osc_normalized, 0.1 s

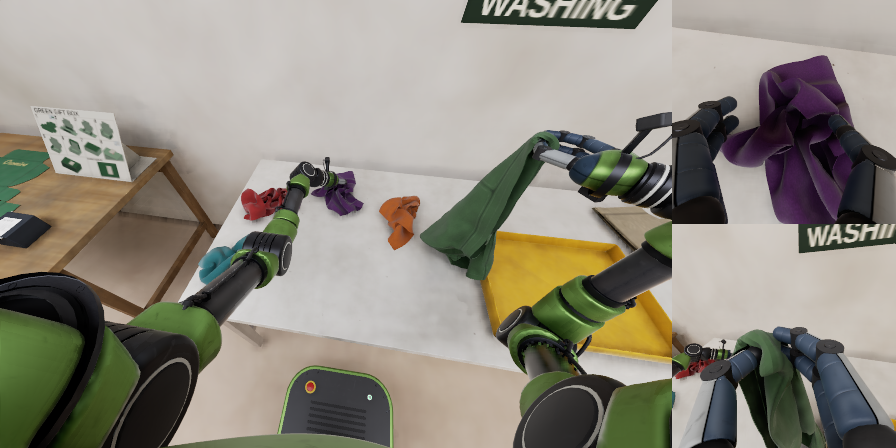R 553 -333 510, 94 28 -17, 29 -96 0, 0, tips 0 -15 143, 12 -3 144, -12 -4 145. L 876 139 67, 71 -1 -71, 0 -100 1, 101, tips 0 60 146, 12 -58 146, -12 -59 147. Base. Head 8 52. Camera 110 9 760, 61 9 -79, 14 -99 0

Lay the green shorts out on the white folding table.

[0.000, 0.000, 0.000, 0.000, 0.000, 0.000, 1.00, 0.000, 0.000, 0.000, 0.000, 0.000, 0.000, 0.000, 0.000, 0.000, -0.072, 0.000, 0.101, 0.000, 0.000, 0.000, -0.60, 0.000, 0.000, 0.000, 0.000, 0.000, 0.000, 0.000, 0.000, 0.000, 0.000, 0.000, 0.000, 0.000, 0.000]
